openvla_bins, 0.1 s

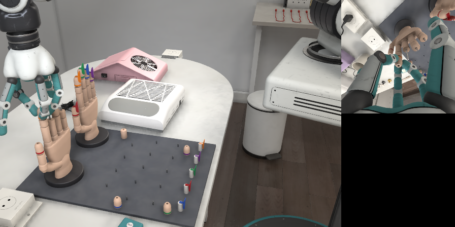R -288 -5 775, 3 88 47, 96 10 -26, 10, tips 0 -12 145, 89 -29 145, 8 11 145, -8 10 146, -89 -28 145. Camera 598, -1 -87 -50

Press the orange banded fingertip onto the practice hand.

128 129 128 128 128 128 18 128 128 128 128 128 128 128 128 128 128 128 128 128 128 128
